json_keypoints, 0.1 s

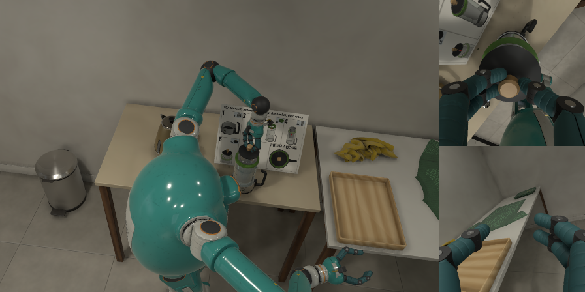R 556 -340 256, 100 5 2, 5 -94 -35, 55, tips 0 -36 145, 12 35 146, -12 35 146. L 317 247 267, -2 1 -100, 22 -97 -1, 16, tips 0 16 145, 12 -14 146, -12 -20 146. Base. Camera -153 -830 1469, 20 66 -72, 97 -22 7
{"right": {"points": [436.5, -345.4, 253.6, 554.4, -304.8, 268.6, 558.2, -374.6, 242.7], "thumb": [0.0, -36.4, 145.5], "index": [11.5, 35.4, 146.3], "middle": [-11.5, 35.1, 146.4]}, "left": {"points": [320.0, 245.5, 386.6, 321.0, 229.0, 266.4, 313.0, 264.1, 266.9], "thumb": [0.0, 15.8, 145.4], "index": [11.5, -14.3, 146.4], "middle": [-11.5, -20.5, 146.4]}, "base": [0.0, 0.0, 0.000]}

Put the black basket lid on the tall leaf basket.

{"right": {"points": [436.4, -345.3, 253.6, 554.4, -304.7, 268.7, 558.1, -374.7, 242.7], "thumb": [0.0, -36.2, 145.0], "index": [11.5, 35.7, 146.2], "middle": [-11.5, 35.6, 146.0]}, "left": {"points": [320.8, 245.5, 386.6, 320.1, 236.1, 266.4, 315.4, 257.1, 266.8], "thumb": [0.0, 7.1, 142.3], "index": [11.5, -8.3, 144.4], "middle": [-11.5, -12.5, 144.3]}, "base": [-0.1, 0.0, 0.000]}
